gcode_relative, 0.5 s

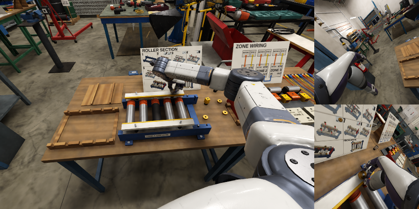R 611 -399 133, -1 0 -100, 13 -99 0, 8, tips 9 35 122, 27 66 125, 6 51 120, -10 43 56, -22 42 51. L 438 395 486, 43 0 -91, -91 0 -43, 96, tips 15 12 123, 21 -106 124, 4 -106 125, -13 -107 122, -28 -104 102. Base. Camera 118 -37 649, 62 -31 -72, -45 -89 0

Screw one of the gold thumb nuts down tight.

T1 G91 G1 X0.0 Y0.0 Z0.0 A0.0 B0.0 C0.0 S0.0
T1 M100 (thumb) -5.9 -22.4 13.5
T1 M100 (index) 0.7 12.9 5.2
T1 M100 (middle) 0.4 12.2 5.6
T1 M100 (ring) 0.1 -3.3 3.2
T1 M100 (little) 0.6 -1.0 4.0
